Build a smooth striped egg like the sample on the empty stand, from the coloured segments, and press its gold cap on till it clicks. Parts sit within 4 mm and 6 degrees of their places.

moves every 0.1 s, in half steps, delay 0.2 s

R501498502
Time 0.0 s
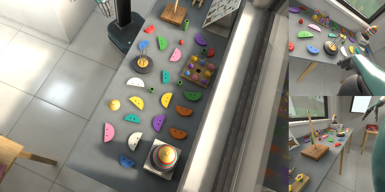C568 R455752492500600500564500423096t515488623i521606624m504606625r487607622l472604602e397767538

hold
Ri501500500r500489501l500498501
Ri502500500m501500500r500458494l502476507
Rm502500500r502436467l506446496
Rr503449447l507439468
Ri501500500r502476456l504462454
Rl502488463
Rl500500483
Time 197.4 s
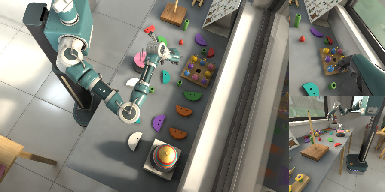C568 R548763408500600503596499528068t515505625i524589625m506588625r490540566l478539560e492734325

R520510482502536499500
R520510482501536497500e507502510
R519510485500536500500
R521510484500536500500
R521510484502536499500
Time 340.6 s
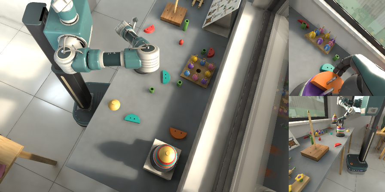C568 R516778428516598492590482460046t515516625i524576625m507577626r490543556l478542551e512699374

Rt500497500i500503500m500503500
Rt500495500i500504500m500505500r500498503l500499503
Rt500496500r500499503
Rr500498506l501498506
Ri500501500m499501500r500499503l500499504
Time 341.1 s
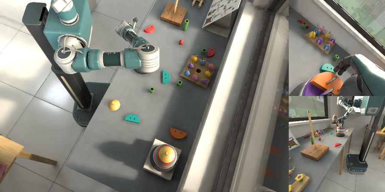C568 R516778428516598492590482460054t515512625i524581625m507581626r490542557l478541552e512699374

Ri500501500l500500503
Rr500500502l500500502
hold
Rr500500502
Rr500500502l500500501
Rr500500502
Rr500500502
R498492501r500499502l501499501
R499480503
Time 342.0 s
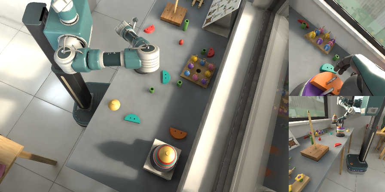C568 R516778428516598492590482460057t515511625i524582625m506583626r490541564l478540559e512699374

R499464503
R498452501e495466489
R501442493500504500500e494460481
R507438477500510500500e491462465
R517454455500518500500e490472450
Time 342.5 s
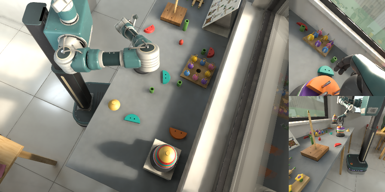C568 R517771428516598492590482460057t515511625i524582625m506583626r490540566l479539560e512695372

R527478433503526501500e491488436
R535496422503532501500e489492432
R536502420503534501500e482476442
R534500421502532499500e479474444
R533498419502532499500e479490439
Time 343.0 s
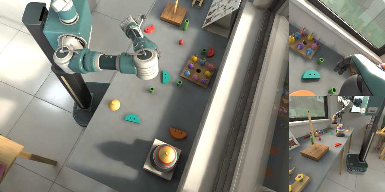C568 R522762414514599491581483443057t515511625i524582625m506583626r490540566l479539560e509688358

R532502417500532500500e480504437
R532506417500532500500e480508441
R531510420502532499500e478510446
R531512420502532499500e479512450
R530516420502532499500e478516453
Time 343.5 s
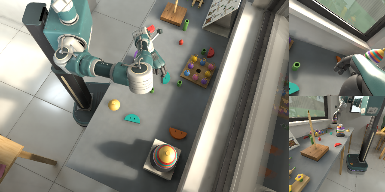C568 R532762391510599489560485421057t515511625i524582625m506583626r490540566l479539560e503686342

R527520420502532499500e480518456
R525524420501532497500e480520461
R525526420499530498500e482520466
R525528420499530498500e483522468
R526524422501530497500e484524470
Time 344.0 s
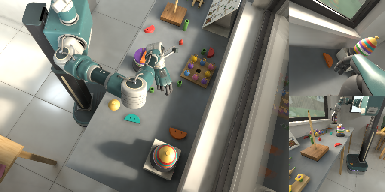C568 R540768368508599489533487407057t515511625i524582625m506583626r490540566l479539560e497690329

R526526422502530499500e485532472
R525528420502530499500e487530477
R525530420501530497500
R525530425500530496500
R529534428501528497500
